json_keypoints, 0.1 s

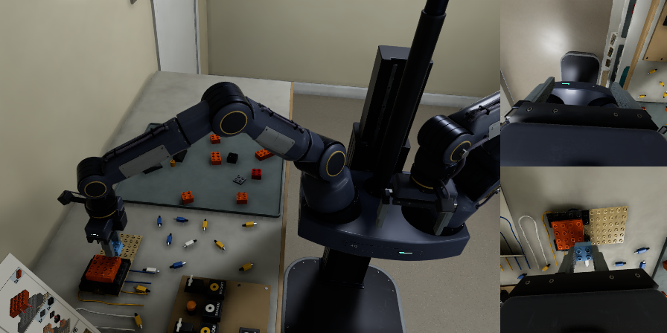R 330 -688 96, -1 0 -100, -100 -1 1, 31. L 309 -21 264, 0 0 -100, 0 -100 0, 110. Base. Camera 945 -304 906, -77 -7 -64, -12 99 4
{"right": {"points": [331.0, -687.9, 216.4, 355.3, -688.0, 96.2, 304.7, -688.7, 96.6]}, "left": {"points": [308.7, -21.1, 383.9, 308.6, -85.9, 263.8, 308.6, 44.1, 264.0]}, "base": [0.0, 0.0, 0.000]}

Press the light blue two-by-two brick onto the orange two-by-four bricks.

{"right": {"points": [343.7, -693.2, 210.1, 353.2, -693.8, 90.0, 333.2, -694.1, 90.1]}, "left": {"points": [308.3, -20.9, 384.0, 308.3, -85.8, 264.0, 308.3, 44.2, 264.0]}, "base": [-0.2, 0.0, 0.001]}
